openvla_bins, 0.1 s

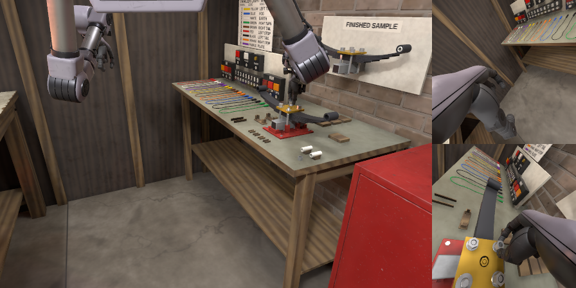R 343 -193 1299, -1 92 40, 2 -40 92, 3, tips 13 33 124, 22 59 125, 5 44 68, -11 40 60, -27 38 55. L -448 -307 1187, 1 91 42, 0 42 -91, 38, tips 15 -10 115, 24 -82 117, 5 -43 74, -11 -40 66, -27 -38 59. Base. Camera 1353, -1 -91 -41

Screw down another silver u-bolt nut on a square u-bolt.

128 128 127 127 168 145 0 128 129 128 128 128 128 128 128 128 128 129 127 128 129 127 128 128 128 128 128 128 100 128 128 128 128 128 128 128 128 128 128 128 128 128 128 128 128 128 128
